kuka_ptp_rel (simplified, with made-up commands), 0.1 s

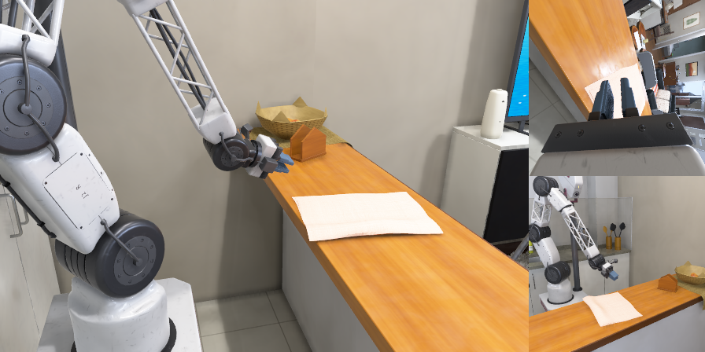R joints -39 -24 35 138 33 -38 -90, 448 260 104, 87 26 -41, 46 -17 87, 15. Camera 125 -786 504, 23 90 -37, 97 -25 0

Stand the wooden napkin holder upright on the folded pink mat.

PTP_REL {A1 0.87, A2 -0.65, A3 0.29, A4 -1.60, A5 -6.06, A6 4.17, A7 6.37}
GRIP(54.9)
